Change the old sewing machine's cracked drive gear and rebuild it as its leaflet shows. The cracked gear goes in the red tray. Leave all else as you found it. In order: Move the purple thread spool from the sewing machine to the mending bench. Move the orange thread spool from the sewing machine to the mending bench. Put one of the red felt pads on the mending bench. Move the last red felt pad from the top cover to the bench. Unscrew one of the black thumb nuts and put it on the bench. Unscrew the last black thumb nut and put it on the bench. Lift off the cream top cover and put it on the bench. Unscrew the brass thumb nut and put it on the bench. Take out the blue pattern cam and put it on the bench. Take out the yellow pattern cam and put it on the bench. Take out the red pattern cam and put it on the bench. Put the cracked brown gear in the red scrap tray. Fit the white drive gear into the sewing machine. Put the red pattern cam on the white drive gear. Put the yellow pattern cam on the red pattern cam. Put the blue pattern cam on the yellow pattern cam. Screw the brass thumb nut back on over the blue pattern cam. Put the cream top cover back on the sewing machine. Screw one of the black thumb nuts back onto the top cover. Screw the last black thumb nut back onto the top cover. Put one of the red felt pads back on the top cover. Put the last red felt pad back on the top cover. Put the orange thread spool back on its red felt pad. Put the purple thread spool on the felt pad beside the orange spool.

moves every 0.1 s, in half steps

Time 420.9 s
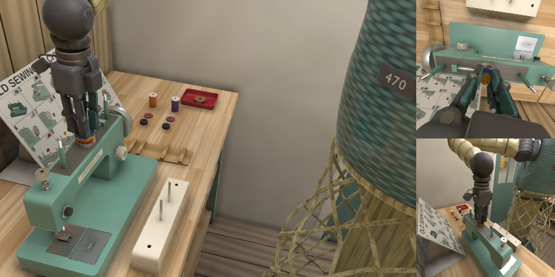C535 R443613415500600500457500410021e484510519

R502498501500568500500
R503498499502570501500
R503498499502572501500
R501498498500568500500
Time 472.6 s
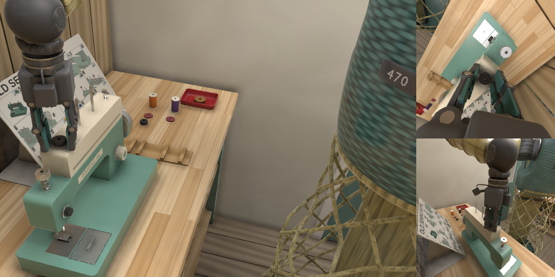C535 R438607394500600500404500473035e469509503

R502498501500410500500
R503500499500402500500
R503500499500402500500e498500499
R501498498502402501500
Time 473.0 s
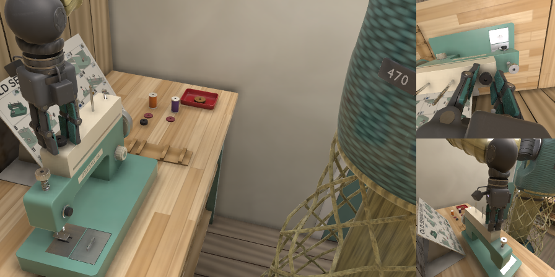C535 R439606394500600500445500416035e469509503

R500500500500402500500
R500500500500402500500e502502501
R500498500500402500500
R503498499500402500500
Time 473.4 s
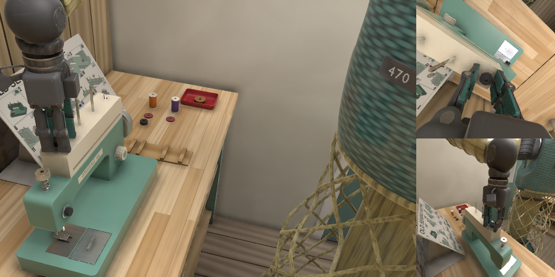C535 R438607394500600500518500402035e469508503

R501498498500404500500
R501500498500402500500e500502500
R501500498500402500500
R502500501500402500500
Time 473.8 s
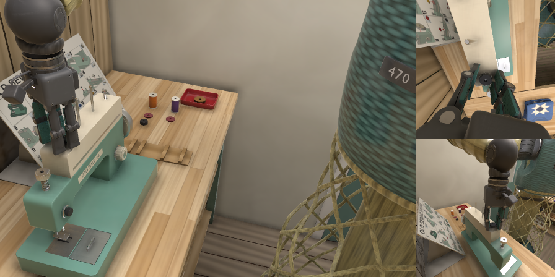C535 R439607394500600500581500441035e469508502

R500498500500402500500
R501498498500404500500e501500498
R503498499502404501500
R503498499502402501500
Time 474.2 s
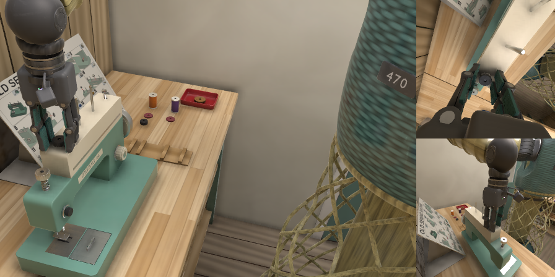C535 R439607394500600500599500512035e469507502

R501500498500402500500
R500502500501402498500e498502499
R500498500500402500500
R500500500500402500500
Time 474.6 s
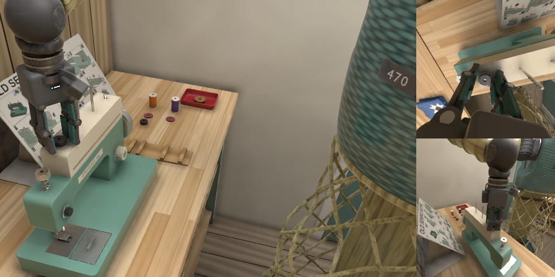C535 R439607394500600500564500577035e469506502

R503500499500402500500
R503498499500402500500
R501498498500404500500e500502500
R501498498502402501500
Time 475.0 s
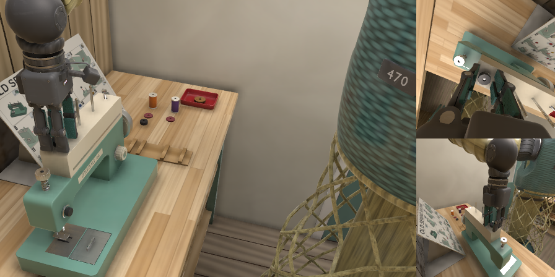C535 R439607394500600500495500600035e469506502

R500500500502402501500
R501500498500402500500
R501498498500402500500e500502500
R501498498500414500500
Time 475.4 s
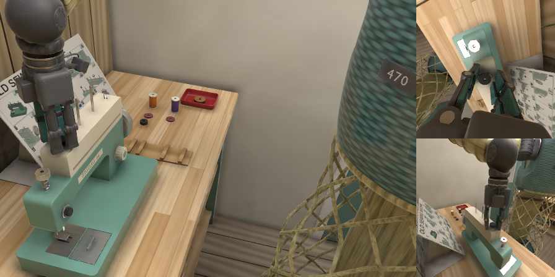C535 R439606394500600500428500569035e469505502

R502500501500452500500
R500500500500484500500
hold
hold
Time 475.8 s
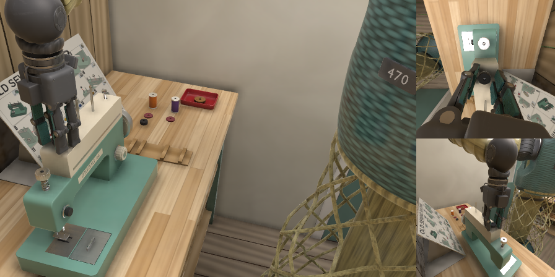C535 R438607394500600500414500551035e469505502

R503498497
R503498497500502500477
hold
R501498498
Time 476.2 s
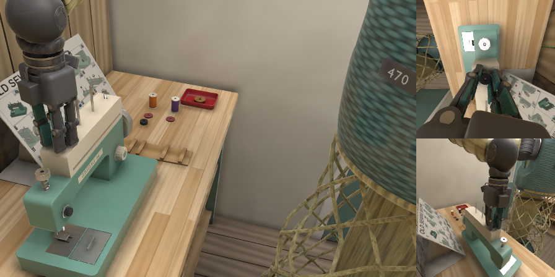C535 R439606393500600500414500552022e468505502

hold
hold
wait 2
R501500498500506500500
R501500498500542500500
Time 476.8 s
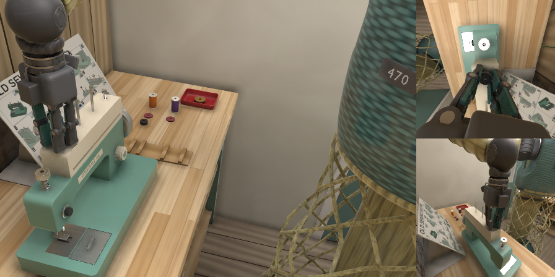C535 R439606393500600500416500554022e468505501

R500500500500580500500
R501500498500594500500
R501500498500596500500e500508500
R501500498500598500500
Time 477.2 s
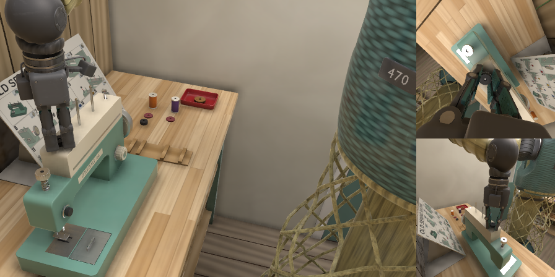C535 R439606393500600500467500594022e468505501

R500500500500598500500
R500500500500598500500
R500500500500598500500e499506502
R500500500500598500500
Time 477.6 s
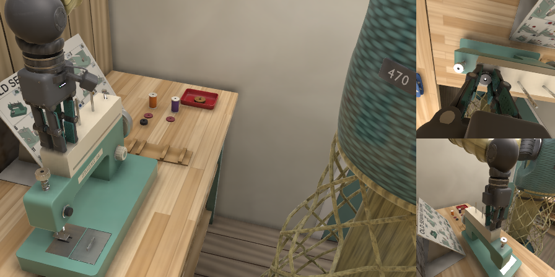C535 R439607393500600500541500591022e468506502

R502500501500598500500
R502500501500598500500
R502500501500598500500e503506503
R502500501500598500500
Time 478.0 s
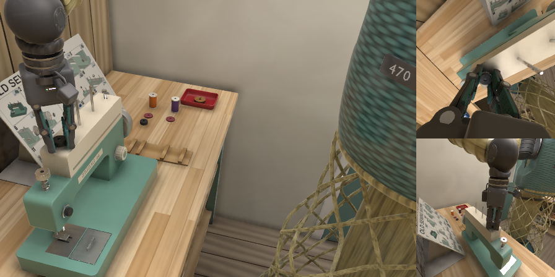C535 R439607393500600500592500539022e468506502

R502500501500600500500
R502500501500598500500
R502500501500598500500e503508503
R502500501500598500500
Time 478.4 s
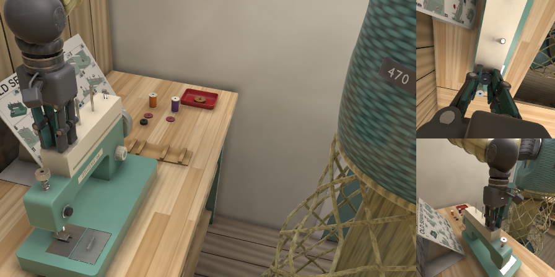C535 R439607393500600500593500464022e469507502

R502500501500598500500
R502500501500598500500
R503500499500598500500e501506503
R503500499500598500500
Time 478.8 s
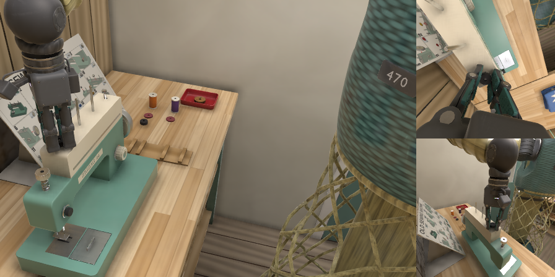C535 R439607393500600500544500410022e469508502

R502500501500596500500
R502500501502598501500
R502500501502598501500e501506503
R503500499500598500500
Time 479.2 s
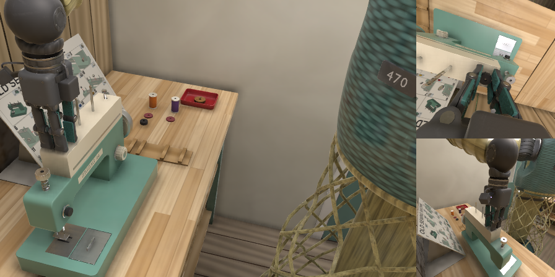C535 R439607393500600500471500404022e469508503

R503500499500598500500
R503500499500598500500
R503498499500598500500
R503498499500598500500e499506502
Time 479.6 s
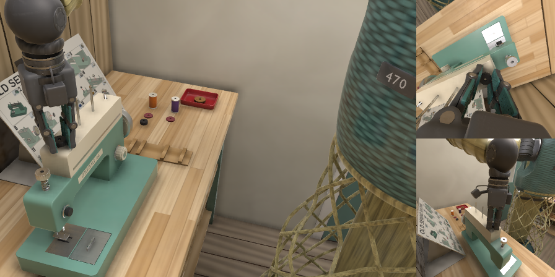C535 R439607393500600500413500451022e469508503

R503498499500572500500
R503498499500532500500
hold
hold
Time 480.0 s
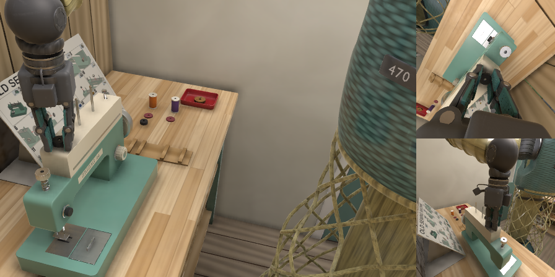C535 R439607393500600500402500482022e469509503

R503498499500498500515
R503498499500498500513
hold
hold
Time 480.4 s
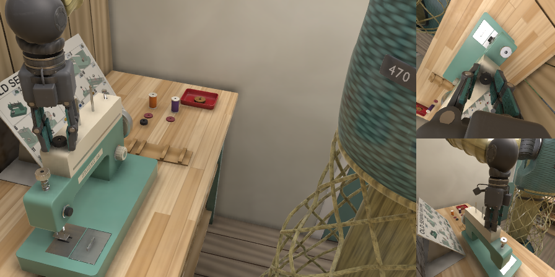C535 R439607393500600500402500481035e469509503

hold
R500500500500474500500
R500500500500434500500
R501498498500408500500
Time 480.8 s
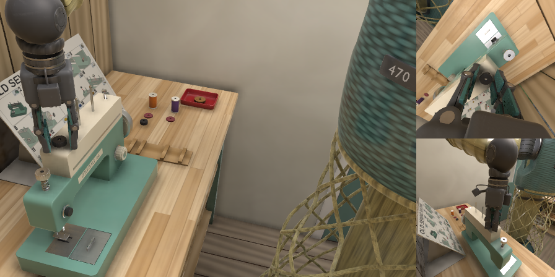C535 R439607394500600500409500458035e469509503

R501498496500402500500
R501498498500402500500e498500499
R502500501500402500500
R502502501500404500500
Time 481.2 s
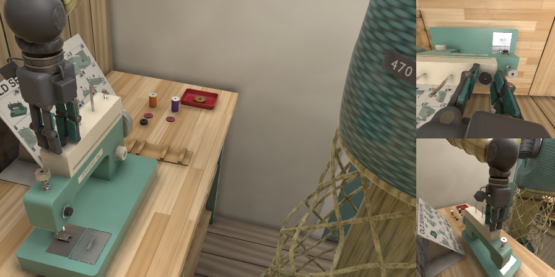C535 R439606393500600500462500407035e469508503

R501500498500402500500
R499496497500402500500e502500501
R501498498500402500500
R502498501500402500500
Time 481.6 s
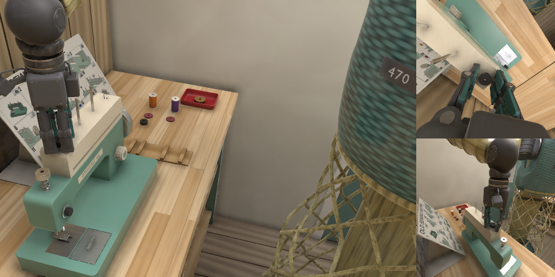C535 R439607393500600500536500407035e469508502

R500498500500402500500
R501502498500402500500
R501500498500402500500e500502500
R501500498500402500500
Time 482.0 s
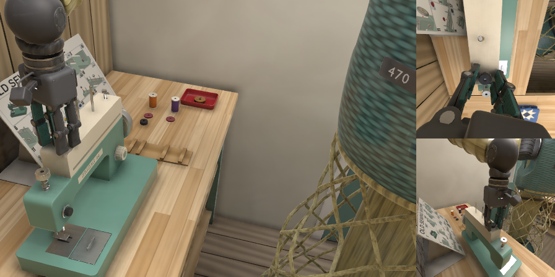C535 R439607393500600500590500457035e468507502

R502500501500404500500
R501498498500404500500
R501498498500402500500e498500499
R501500498500400500500
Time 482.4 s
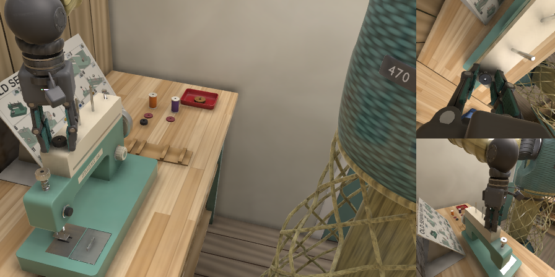C535 R439606393500600500595500530035e468506502

R502502501500402500500
R502500501500402500500
R500498500500402500500e502500501
R501498498500404500500
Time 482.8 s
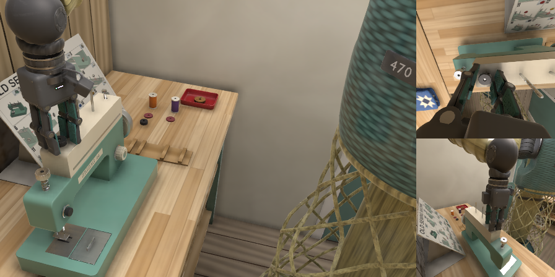C535 R439607394500600500549500587035e468505502

R501498498500402500500
R501496498500402500500e501498498
R503498499502402501500
R502498501502402501500
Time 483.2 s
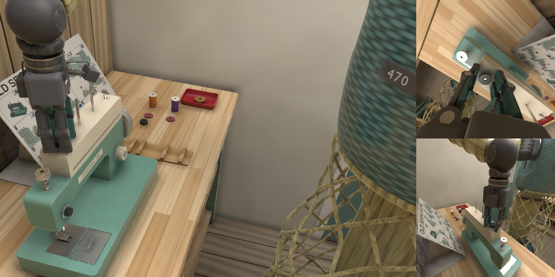C535 R439607394500600500476500597035e468505501

R501498498500402500500
R501500498500402500500
R501498498500414500500e498502499
R501500498500452500500
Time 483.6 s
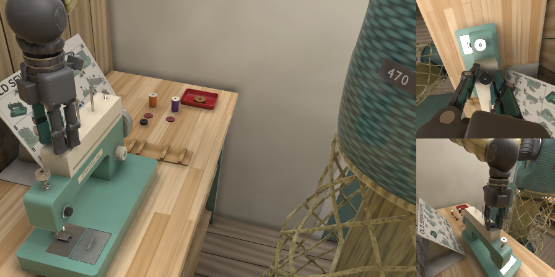C535 R439606393500600500418500557035e468504501

hold
hold
hold
R500496500
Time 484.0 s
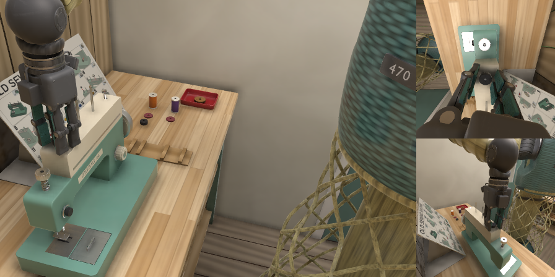C535 R439607393500600500414500552035e468504501

R500496500500500500477
hold
hold
hold
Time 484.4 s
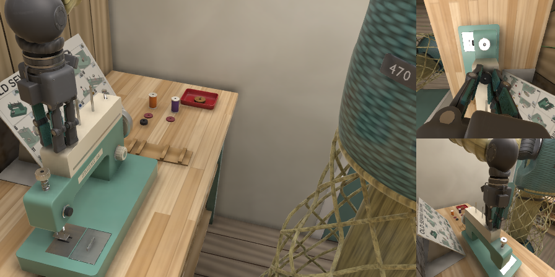C535 R439606393500600500414500552022e468504501

hold
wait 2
R500502500502508501500
R500502500500542500500
R500502500500580500500
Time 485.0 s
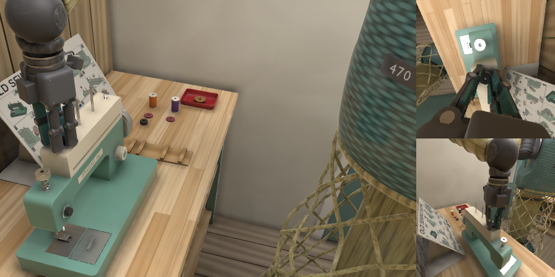C535 R439606393500600500428500569022e468504501

R500502500500596500500
R500502500500600500500e500508500
R500502500500602500500
R500502500500600500500
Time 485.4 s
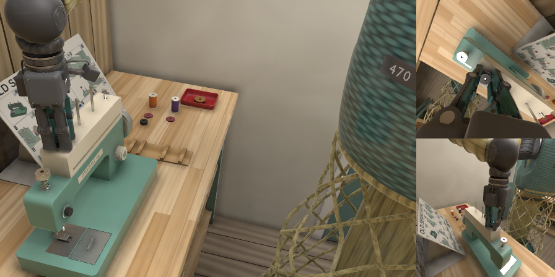C535 R439606393500600500496500600022e468505501

R501502498500600500500
R501502498500600500500e500508500
R500502500500600500500
R500502500500600500500
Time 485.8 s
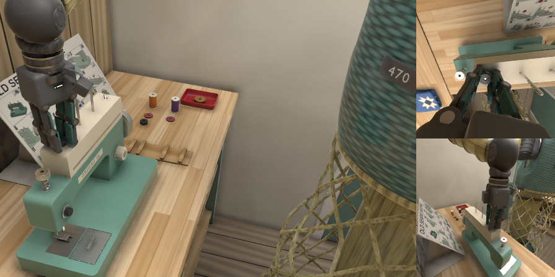C535 R439606393500600500566500575022e468505502

R500502500500600500500
R500502500500600500500e501506503
R502502501500600500500
R502502501500600500500
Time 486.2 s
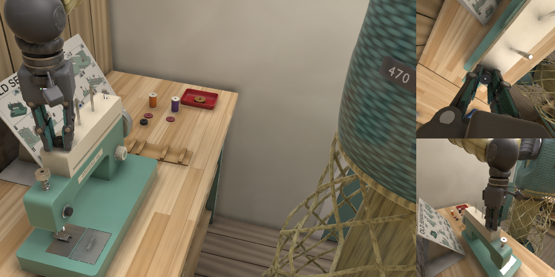C535 R439606393500600500600500508022e468506502

R502502501500600500500
R500502500500600500500e499508502
R500502500500600500500
R500502500500600500500
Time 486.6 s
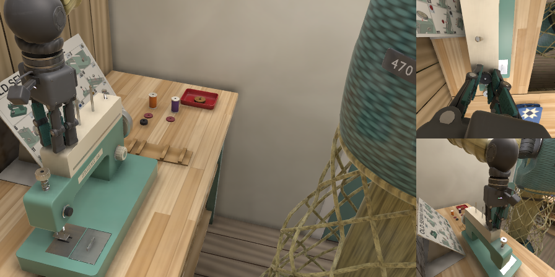C535 R439606393500600500578500437022e468507502

R500502500500596500500
R500502500502582501500
R500502500502566501500e502506501
R500502500500558500500
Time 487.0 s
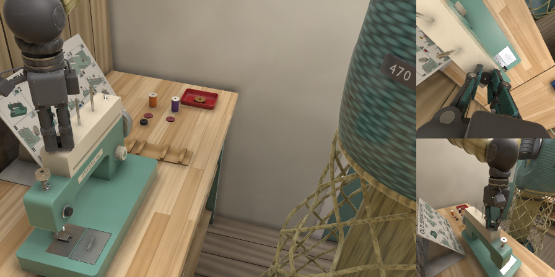C535 R439606393500600500531500405022e468507502

R500500500500556500500
R500500500500558500500
R500500500500558500500
R500500500502558501500
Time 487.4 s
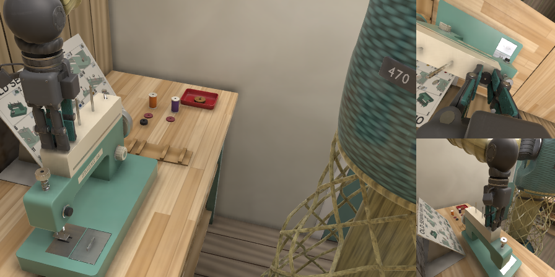C535 R439606393500600500489500401022e469507502

R500500500502556501500
R500500500499556502500e501508503
R500500500499558502500
R500502500500558500500
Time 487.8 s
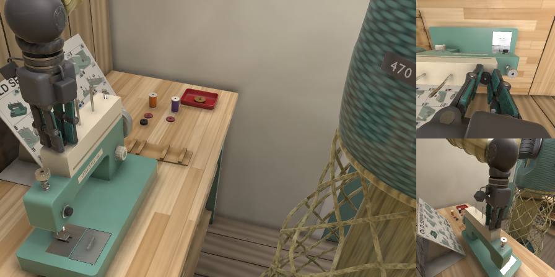C535 R439606393500600500449500414022e469508502

R500502500500558500500
R500502500500558500500
R500502500500558500500
R500502500500558500500
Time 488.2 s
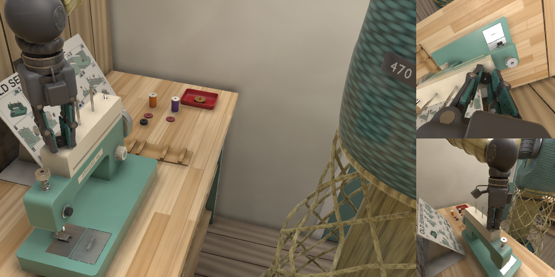C535 R439606393500600500418500443022e469508503

R500502500502558501500e500506500
R500502500502558501500
R500502500500554500500
R500502500500532500500
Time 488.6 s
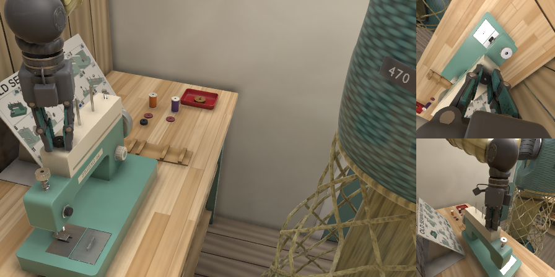C535 R439606393500600500402500479022e469509503

R500502500500512500500
hold
hold
R500502500500514500500
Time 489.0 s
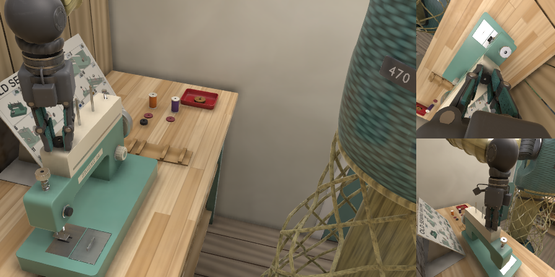C535 R439606393500600500402500482022e469509503

R500500500500522500500
R500500500500518500500
hold
hold
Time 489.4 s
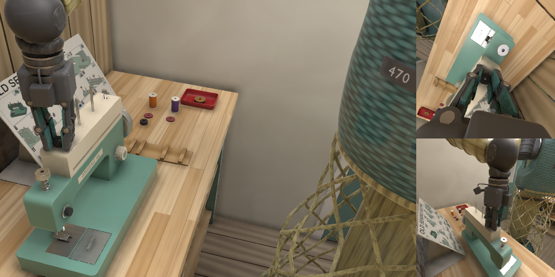C535 R439606393500600500400500491022e469509503

hold
R500498500500500500514
R500498500500500500513
hold
hold
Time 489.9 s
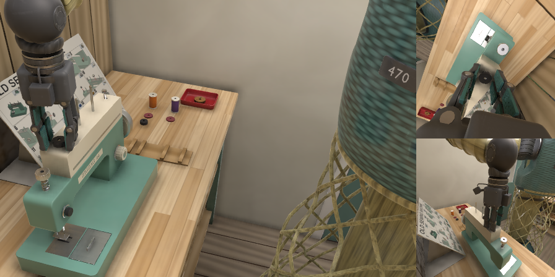C535 R439606394500600500400500492035e469509503

R501498498502494501500
R501498498502462501500
R503500499500426500500
R503500499501412498500e500502500
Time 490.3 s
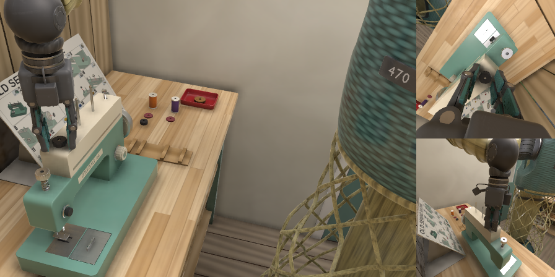C535 R439606394500600500407500463035e469508503

R501498498501410498500
R501498498500408500500
R500498500500410500500
R501500498500410500500
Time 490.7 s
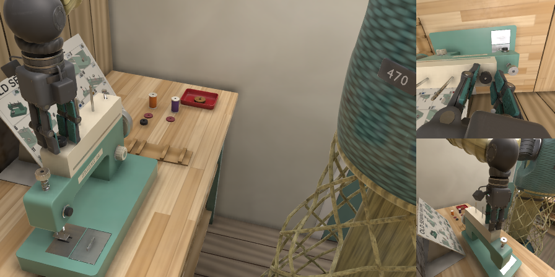C535 R439606394500600501452501412035e469508502

R501500498500410500500e499502502
R503500499500408500500
R503500499500416500500
R501500498500450500500
